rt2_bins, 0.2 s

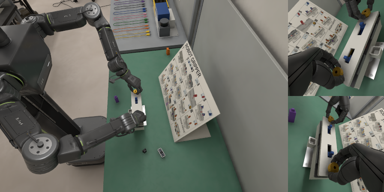R 555 -220 126, -1 -3 -100, 50 87 -3, 17, tips 12 25 104, 20 56 105, 5 55 105, -8 34 52, -18 33 47. L 550 -23 125, -1 1 -100, -87 49 1, 17, tips 14 -25 104, 19 -55 105, 4 -55 105, -8 -34 52, -18 -33 47. Base. Camera 614 -592 912, -2 56 -83, 100 -7 -7

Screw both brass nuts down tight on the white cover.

0 128 127 128 130 128 81 247 128 128 128 128 128 128 128 128 128 128 128 127 129 129 127 128 128 128 128 129 79 249 128 128 128 128 128 128 128 128 128 128 128 127 128 128 126 128 128 128
